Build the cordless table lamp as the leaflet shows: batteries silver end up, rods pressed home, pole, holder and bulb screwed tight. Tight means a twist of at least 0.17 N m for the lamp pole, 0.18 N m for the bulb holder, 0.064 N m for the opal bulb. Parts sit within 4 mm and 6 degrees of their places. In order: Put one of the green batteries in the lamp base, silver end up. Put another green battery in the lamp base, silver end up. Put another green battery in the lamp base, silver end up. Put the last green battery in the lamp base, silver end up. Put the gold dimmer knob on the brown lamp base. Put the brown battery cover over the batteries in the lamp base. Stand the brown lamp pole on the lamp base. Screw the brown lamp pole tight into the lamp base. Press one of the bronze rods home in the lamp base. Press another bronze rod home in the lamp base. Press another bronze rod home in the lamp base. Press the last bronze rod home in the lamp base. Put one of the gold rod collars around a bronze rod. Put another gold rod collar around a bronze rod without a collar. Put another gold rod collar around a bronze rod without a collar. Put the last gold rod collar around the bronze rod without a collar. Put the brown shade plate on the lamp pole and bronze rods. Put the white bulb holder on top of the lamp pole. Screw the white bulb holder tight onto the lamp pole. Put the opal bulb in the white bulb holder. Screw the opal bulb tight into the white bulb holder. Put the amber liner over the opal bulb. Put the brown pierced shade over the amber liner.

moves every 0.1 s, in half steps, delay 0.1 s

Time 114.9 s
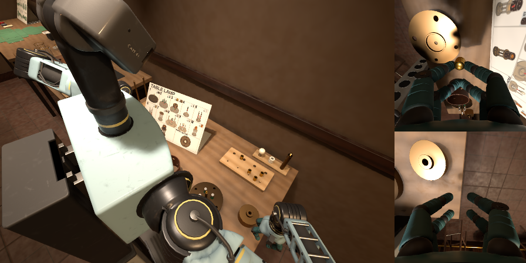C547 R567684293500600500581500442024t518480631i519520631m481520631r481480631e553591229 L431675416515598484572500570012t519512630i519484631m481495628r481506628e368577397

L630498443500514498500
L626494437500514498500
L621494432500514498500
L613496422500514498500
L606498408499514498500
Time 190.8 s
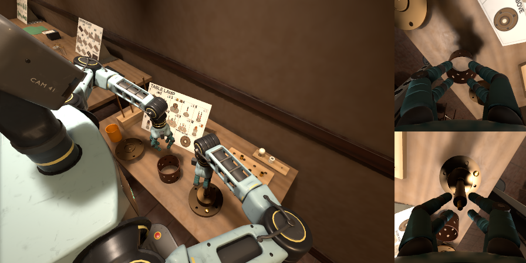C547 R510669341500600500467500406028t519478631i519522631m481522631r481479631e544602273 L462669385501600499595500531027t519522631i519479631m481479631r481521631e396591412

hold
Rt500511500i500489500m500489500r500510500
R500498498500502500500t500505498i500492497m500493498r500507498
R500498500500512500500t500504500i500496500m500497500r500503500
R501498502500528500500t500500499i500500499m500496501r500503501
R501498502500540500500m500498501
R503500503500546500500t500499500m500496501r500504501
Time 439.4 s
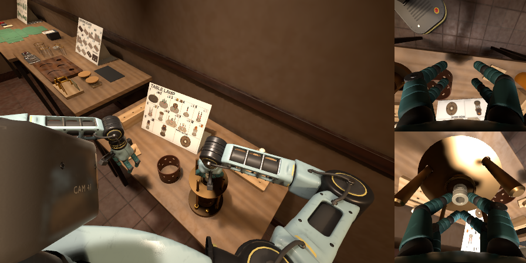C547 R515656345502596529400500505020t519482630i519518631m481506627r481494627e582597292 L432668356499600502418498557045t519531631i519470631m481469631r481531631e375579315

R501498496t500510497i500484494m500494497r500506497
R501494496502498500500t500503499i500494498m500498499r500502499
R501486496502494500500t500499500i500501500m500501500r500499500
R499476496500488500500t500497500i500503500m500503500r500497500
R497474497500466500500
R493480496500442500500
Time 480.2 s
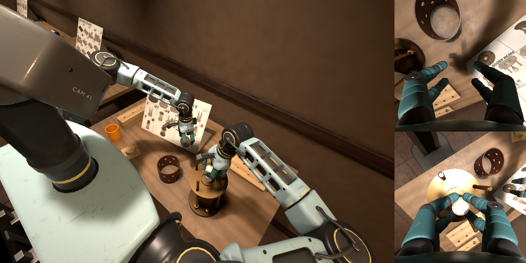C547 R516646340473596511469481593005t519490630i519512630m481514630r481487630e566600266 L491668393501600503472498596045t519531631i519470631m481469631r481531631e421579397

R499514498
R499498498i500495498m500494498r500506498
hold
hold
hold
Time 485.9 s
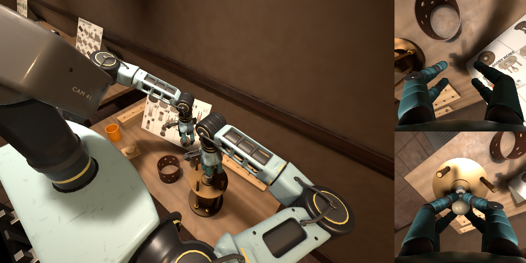C547 R516645341506600502467500594005t519490630i519511630m481515630r481487630e562594281 L491668393501600503472498596045t519531631i519470631m481469631r481531631e421579397

R499514498
R499512498
R500498498t500502499i500495498m500494498r500506498
hold
hold
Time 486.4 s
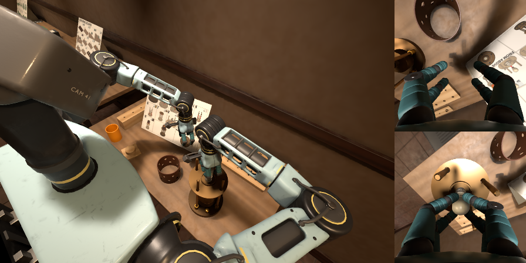C547 R516647341506600502467500594005t519490630i519511630m481514630r481488630e562596281 L491668394501600503472498596045t519531631i519470631m481469631r481531631e421579397

hold
hold
hold
R499496498
R499494498
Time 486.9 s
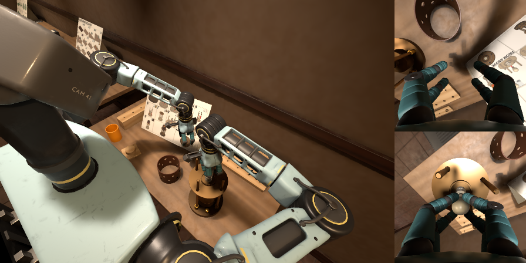C547 R516646341506600502467500594005t519491630i519511630m481514630r481488631e562595281 L491668393501600503472498596045t519531631i519470631m481469631r481531631e421579397

R499494498
R499494498
Rt499500500i500497499m500497499r500504499
hold
hold
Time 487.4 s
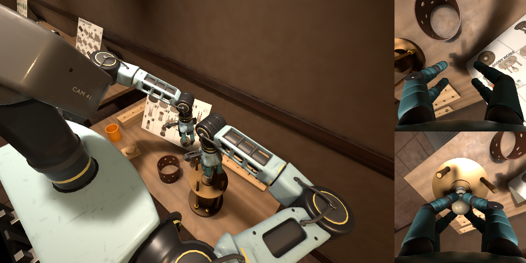C547 R516645341506600502467500594005t519490630i519511630m481514630r481487631e562595281 L491668393501600503472498596045t519531631i519470631m481469631r481531631e421579397

hold
R499500498
R498502500
R496506499
R499510498
R499514498
R501514496
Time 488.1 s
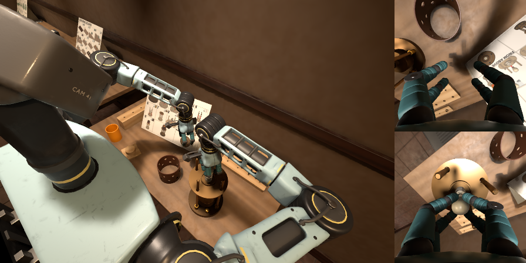C547 R516647341506600502467500594005t519490630i519511630m481514630r481487631e562595281 L491668393501600503472498596045t519531631i519470631m481469631r481531631e421579397

R499510498
R500498498t500502499i500496498m500496498r500506497
Rr500505498
hold
hold
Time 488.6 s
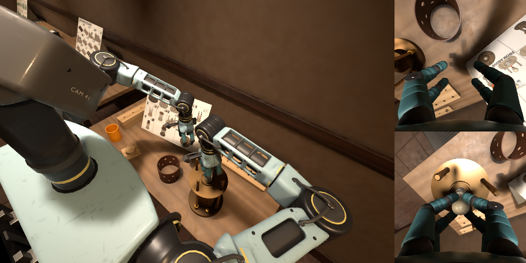C547 R516647341506600502467500594005t519490630i519511630m481514630r481488630e562596281 L491668394501600503472498596045t519531631i519470631m481469631r481531631e422580397

hold
hold
R500500498500512500500
R500500498500530500500
R500500498500556500500
R500500500502578499500
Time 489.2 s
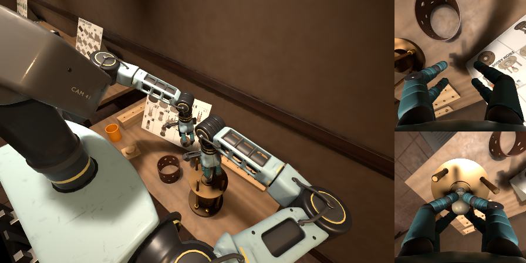C547 R516647341506600501481500598005t519490630i519511630m481514630r481488630e562596281 L491668393501600503472498596045t519531631i519470631m481469631r481531631e421579397

R498500500502604499500
R500500500500622500500
R500500500500632500500
R500500500500636500500
R500500498502638500500
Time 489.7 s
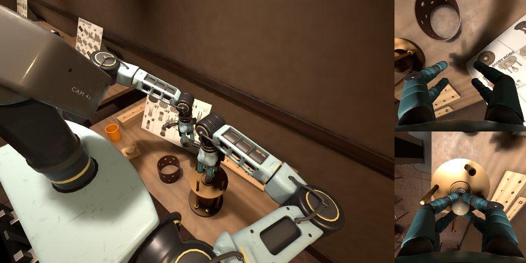C547 R516647340505600496563500577005t519490630i519511630m481514630r481488630e561598283 L491668394501600503472498596045t519531631i519470631m481469631r481531631e422579397

R502500499502638500500
R502500499500638500500
R502500499500638500500
R502500499500638498500
R502500499500638498500
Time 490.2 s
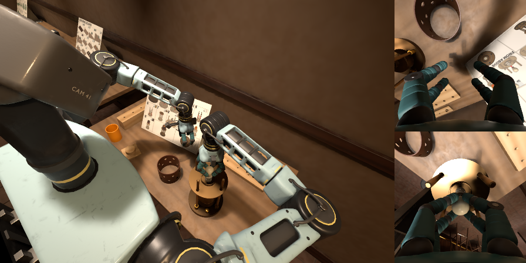C547 R516648340500600494600500496005t519490630i519511630m481514630r481488630e561601282 L491668394501600503472498596045t519531631i519470631m481469631r481531631e421579397

R503500497500638500500
R501500496500638500500
R501500496500638500500
R501500496500638500500
R501500496500638500500
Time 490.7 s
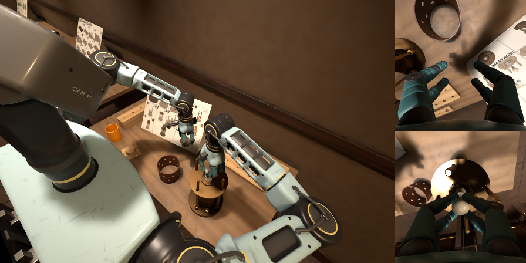C547 R515648339494600497548500412005t519490630i519511630m481514630r481487630e561604279 L491668394501600503472498596045t519531631i519470631m481469631r481531631e421579397

R501500496500638500500
R501500496500636500500
R499500496500638500500
R499500496500638500500
R499500498500638500500
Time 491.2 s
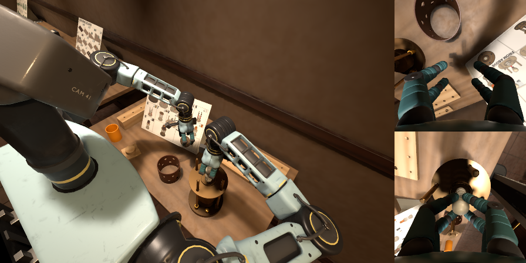C547 R515648340495600504441500419005t519490630i519511630m481514630r481488630e561607276 L491668393501600503472498596045t519531631i519470631m481469631r481531631e421579397

R499500498500638500500
R499500498500638500500
R499498498500638500500e498498508
R499496498500634500500
R498494500500616500500
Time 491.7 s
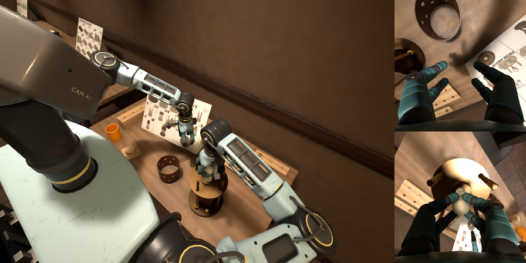C547 R515648341501600506400500508005t519490630i519511630m481514630r481488630e560609277 L491668393501600503472498596045t519531631i519470631m481469631r481531631e422579397

R498494500502594500500
R498494500502558500500
hold
R498494500500508500500
hold
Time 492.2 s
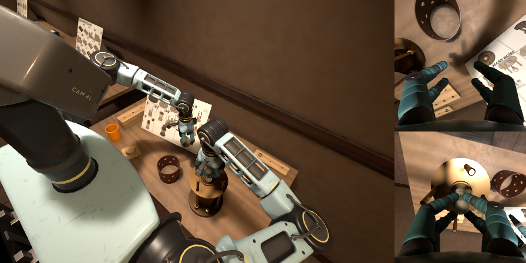C547 R516648341503600506413500549005t519490630i519511630m481514630r481488630e559610278 L491668393501600503472498596045t519531631i519470631m481469631r481531631e421579397

hold
hold
R500496500495500505500t499500500i500498499m500497499r500503498
R501496502490498508500t500495501i500503501m500501501r500498500
R501496502490496506500t500490501i500509501m500506501r500492500
R500496502495488503500t500489501i500510501m500507501r500491501
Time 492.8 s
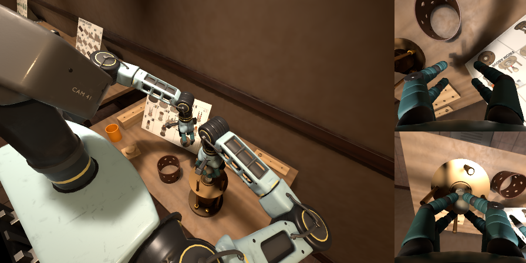C547 R516647341501600502413500549009t519488630i519513630m481515630r481487630e559610279 L491668393501600503472498596045t519531631i519470631m481469631r481531631e421579397

R498498500498466501500i500509501m500507501e503486505
R497500497500440500500i500505500m500504500e512466501
R499498496500406500500i500502500
R499498496500378500500
R501498496500362500500
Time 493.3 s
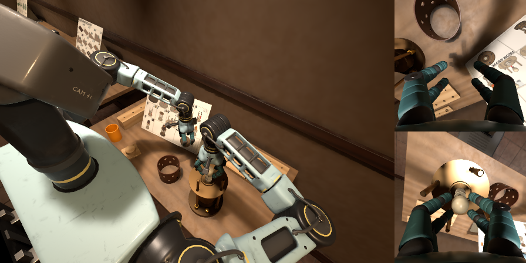C547 R515647341500600500401500511028t519478631i519522631m481522631r481479631e561605280 L491668393501600503472498596045t519531631i519470631m481469631r481531631e421579397

R500500498500356500500
R499500498500354500500
R499500498500354500500
R499500498500352498500
R499500498500352500500
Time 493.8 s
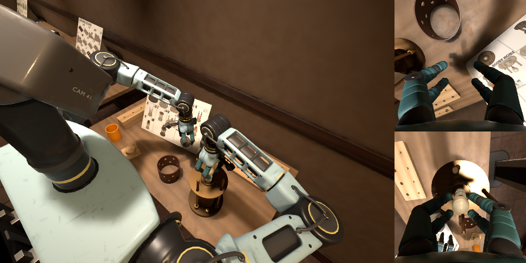C547 R515647340499600500443500418028t519478631i519522631m481522631r481478631e562602280 L491668393501600503472498596045t519531631i519470631m481469631r481531631e421579397

R497500497500354500500
R499500498500354500500
R499498498500354500500
R500498498500354500500
R499500498500354500500
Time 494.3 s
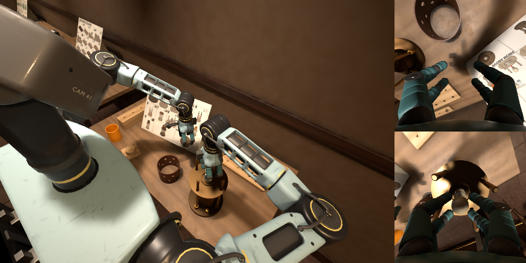C547 R515648339500600499537499407028t519478631i519522631m481522631r481478631e562600280 L491668393501600503472498596045t519531631i519470631m481469631r481531631e421579397

R500500498502354500500
R499500498500354500500
R499500498500354500500
R499500498500352500500
R499498498500352500500
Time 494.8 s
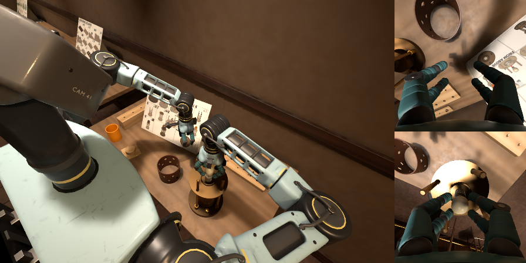C547 R516648339501600500600499501028t519478631i519522631m481522631r481478631e562597280 L491668393501600503472498596045t519531631i519470631m481469631r481531631e421579397

R500498498500354500500
R500498498500354500500
R500500498500354500500
R500500498500354500500
R499500498500354500500
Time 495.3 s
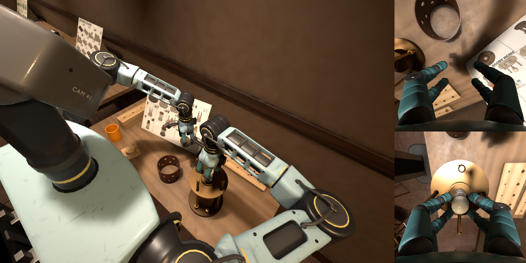C547 R517648340501600501545499589028t519478631i519522631m481522631r481478631e563595280 L491668393501600503472498596045t519531631i519470631m481469631r481531631e421579397

R499500498498358500500
R499498498498376500500
R500498498500400500500
R500498498500438500500
R499500498500470500500
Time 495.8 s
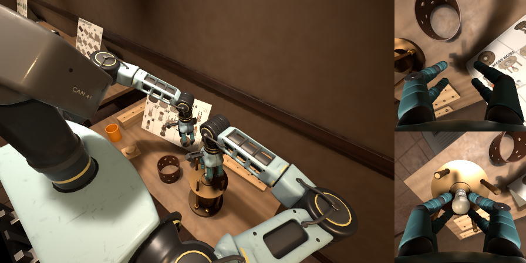C547 R516648341500600500461500592028t519478631i519522631m481522631r481478631e563594280 L491668393501600503472498596045t519531631i519470631m481469631r481531631e421579397

R499500498
hold
hold
Rt500505500i500495500m500496500r500505500
hold
R498498500500504500500t500505500i500495500m500496500r500506500
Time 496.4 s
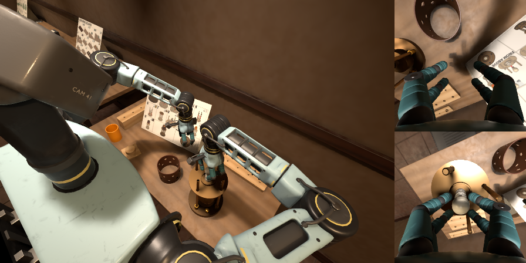C547 R516648341500600500449500586024t519481631i519520631m481521631r481481631e563594280 L491668393501600503472498596045t519531631i519470631m481469631r481531631e421579397

R498498500500510500500t500505500i500495500m500496500r500506500e499492504
R499500498500532500500t500505500i500495500m500496500r500505500
R499500498500560500500t500505500i500495500m500496500r500505500
R499500498500594500500t500501500i500498500m500496500
R498500500500622500500i500501500m500496501r500500499
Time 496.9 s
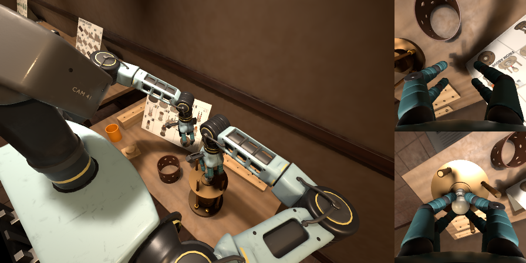C547 R516648341500600500470500596012t519487631i519515631m481515631r481488631e563593280 L491668393501600503472498596045t519531631i519470631m481469631r481531631e421579397

R498502500500638500500m500498500r500500499
R498502500500646500500t500505499i500494498m500497499r500507498
R498502500502648500500t500506498i500491497m500495497r500509497
R498500500502648499500
R498500500500648500500
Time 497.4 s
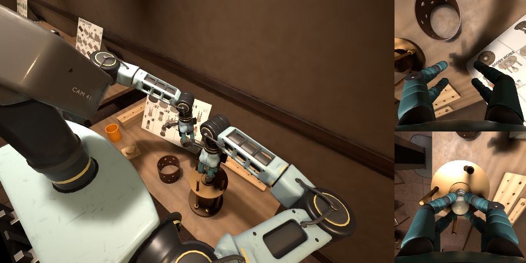C547 R517648340500600500567500574009t519488631i519513631m481513631r481489631e563596280 L491668393501600503472498596045t519531631i519470631m481469631r481531631e421579397

R498500500500648500500m500495498
R500500500500648500500
R500500500500648500500
R500500500500648500500
R500500500500648498500
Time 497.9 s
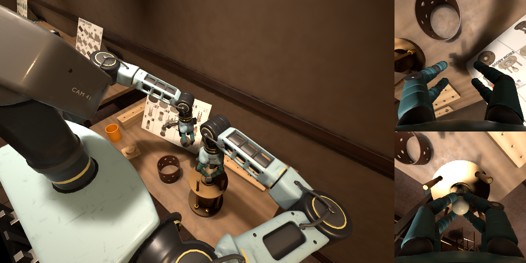C547 R516648339500600499597500474008t519489631i519513631m481513630r481489631e562598280 L491668393501600503472498596045t519531631i519470631m481469631r481531631e421579397

R500500498500648498500
R500500498500648500500
R500500498500648500500
R500500498500648500500
R500500498500646500500
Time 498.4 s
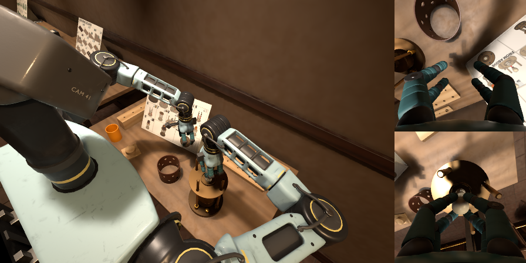C547 R515648339499600500521500402008t519489631i519513631m481513630r481489631e562601279 L491668394501600503472498596045t519531631i519470631m481469631r481531631e421579397

R500500498500646500500
R500500498500648500500e498506501
R499498498500648500500
R499500498500648500500
R499500498500648500500
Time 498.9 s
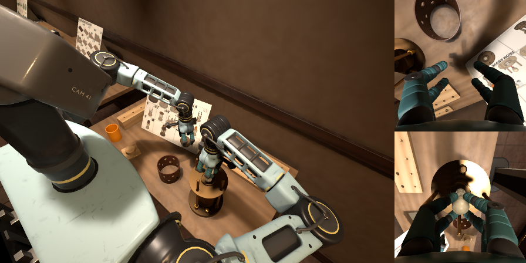C547 R515648340500600501422500437008t519489631i519513631m481513630r481489631e561603279 L491668393501600503472498596045t519531631i519470631m481469631r481531631e421579397

R499500498500648500500
R499500498500644500500
R499500498500626500500
R499500498500600500500
R499500498500562500500
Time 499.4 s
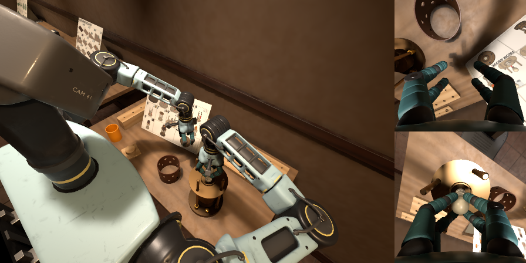C547 R515648341500600501406500535008t519489631i519513631m481513630r481489631e560607279 L491668393501600503472498596045t519531631i519470631m481469631r481531631e421579397

hold
hold
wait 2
R499498498t499502499i500495498m500497499r500505498
R499498498500498502500t499497500i500501499m500502500r500499499
R499498498500496502500t500491500i500507500m500507500r500491500
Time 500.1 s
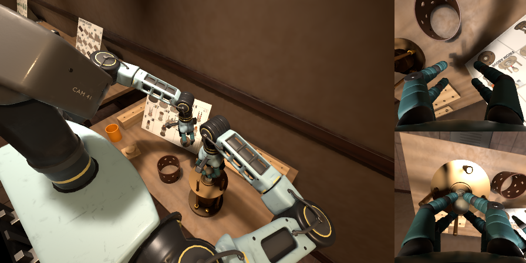C547 R516648341500600500415500552008t519489631i519513631m481513630r481489631e560607279 L491668393501600503472498596045t519531631i519470631m481469631r481531631e421579397

R499498498500488500500t500490501i500509501m500509501r500489501
R499498498500466500500t500491501i500509501m500509501r500489501
R499498498500440500500t500496500i500505500m500505500r500495500
R500498498500406500500t500499500i500502500m500502500
R500498498500378500500
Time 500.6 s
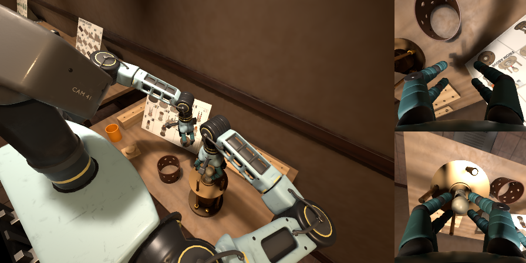C547 R515648341500600500405500530029t519477631i519522631m481522631r481478631e560606279 L491668393501600503472498596045t519531631i519470631m481469631r481531631e421579397

R500500500502362500500
R498500500500356500500
R498500500500354500500
R499500498500352500500i500499500
R500500498502352500500
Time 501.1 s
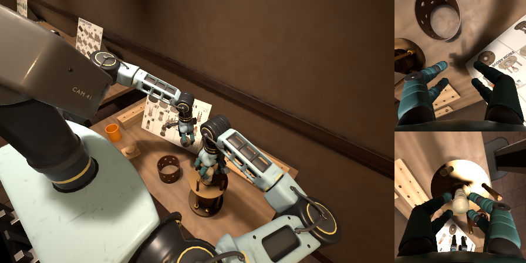C547 R515648341499600500418499443029t519478631i519523631m481522631r481478631e561604280 L491668393501600503472498596045t519531631i519470631m481469631r481531631e421579397

R500498498502354500500
R499498498502354500500
R499500496500354498500
R499500498500352498500
R499500498500352500500
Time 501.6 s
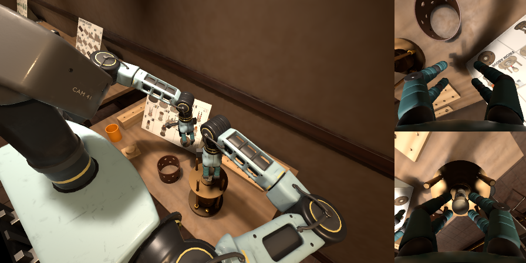C547 R515648339500600500524500403028t519478631i519522631m481522631r481478631e562600280 L491668393501600503472498596045t519531631i519470631m481469631r481531631e421579397

R498500500500352500500
R499498498502354500500
R499498498502354500500
R499498498500354500500
R500498498500352500500
